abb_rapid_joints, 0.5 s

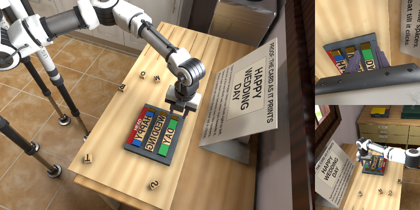R joints -67 101 98 82 -102 -84 -118, 764 270 84, -1 1 -100, 96 26 0, 40. Torso joints 615. Base. Camera 897 -122 710, -28 49 -82, 81 58 7
MoveAbsJ [-67.4,101.1,98.2,81.6,-101.9,-84.1,-118.1], vmax, fine, tool0;
g_MoveTo 40.3;
Set_torso [614.6];
Set_base [0.0,0.0,0.0];

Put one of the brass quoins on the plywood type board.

MoveAbsJ [-68.3,99.7,98.8,82.5,-101.0,-83.1,-118.7], vmax, fine, tool0;
Set_base [-0.2,-0.1,0.0];
